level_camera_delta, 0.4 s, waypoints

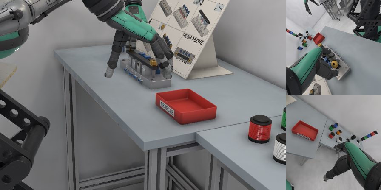R -5 280 851, 0 100 0, 98 0 18, 96, tips 15 -12 123, 21 106 124, 4 106 125, -13 107 122, -28 104 102. L -36 381 1447, 1 100 0, -11 0 99, 35, tips 15 -22 124, 24 -72 125, 6 -72 125, -10 -40 66, -21 -39 59. Camera 466, 1 36 93, 100 -2 0

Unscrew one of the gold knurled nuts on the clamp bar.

R500500500500500500500 L502500500501584501499t499502500i500499500m500500500r500500500l500499499
